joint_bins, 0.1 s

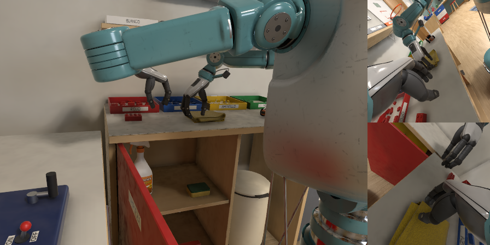R joints 90 -21 -84 41 86 -63 -30, 513 194 794, -1 -17 -98, 3 98 -17, 36, tips 15 21 125, 21 72 126, 4 73 126. L joints 36 73 -20 99 113 -71 -61, 473 356 848, 4 -13 -99, -34 93 -14, 36, tips 15 -22 125, 21 -72 126, 4 -72 126. Torso joints 191. Camera -318 554 1013, 90 -34 -27, -34 -94 5

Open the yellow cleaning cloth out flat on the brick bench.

127 128 128 127 128 129 127 75 128 131 128 128 124 128 128 125 128 128 128 128 128 128 128 128 94 128 128 128 128 128 128 128 128 128 128
